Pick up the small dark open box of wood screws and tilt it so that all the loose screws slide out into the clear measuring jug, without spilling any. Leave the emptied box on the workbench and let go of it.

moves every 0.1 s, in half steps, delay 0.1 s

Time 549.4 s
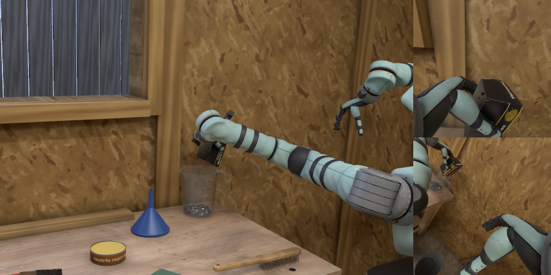C511 R614563642499600499450500587081t513490603i518589604m503589605e694524650 L508584661539568562579509440065t509505604i517428605m503426605e575585616

L450492443477492528500
L439492433479492527500
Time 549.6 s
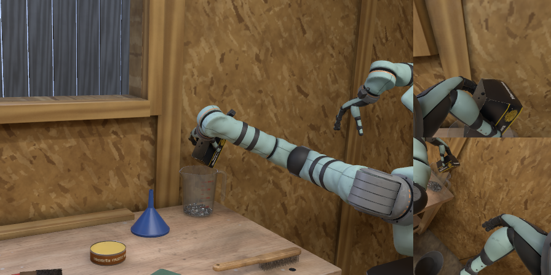C511 R614563642498600499450500587081t513490603i518589604m503589605e694524650 L506584658533574559579513440065t509505604i518428605m503426605e573585615

L435490428480492524500
L436490426481492522500e451502469
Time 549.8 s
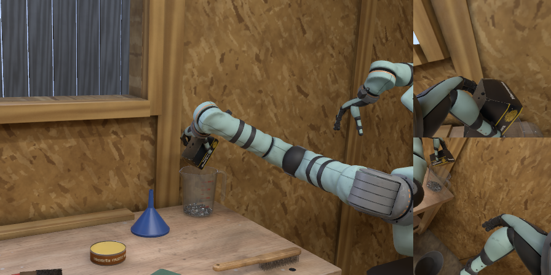C511 R613563642498600499450500587081t513490603i518589604m503589605e694524651 L497584650520583551579517442065t509505604i518428605m503426605e569584613

L439488427482492519500
L436490426482492519500
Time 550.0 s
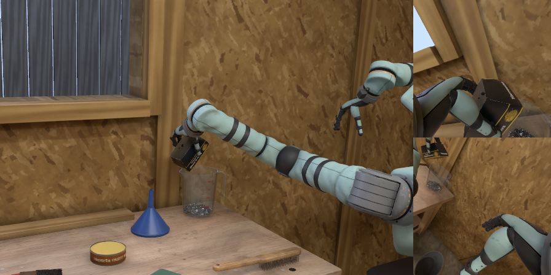C511 R613563641498600499450500587081t513490603i518589604m503589605e695524651 L489584642511588546580519443065t509505604i518428605m503426605e564584610

L433490425482492519500
L431496426482494519500
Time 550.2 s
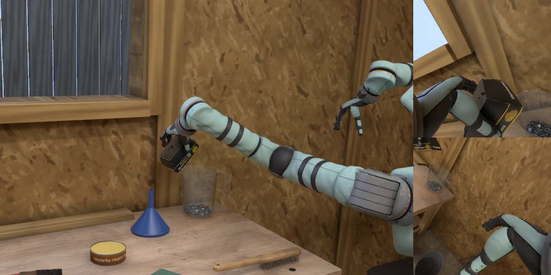C511 R613563641498600499450500587081t513490603i518589604m503589605e695524651 L481584634504592540580521443065t509505604i518428605m503426605e558583606

L432502427484494518500
L433512429484492518500
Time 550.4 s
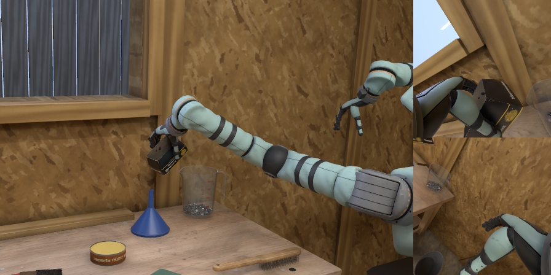C511 R613563641498600499450500587081t513490603i518589604m503589605e695524651 L474584627498594535580522444065t509505604i518428605m503426605e553582601

L434522431482492519500t505461498
L434534437482494519500
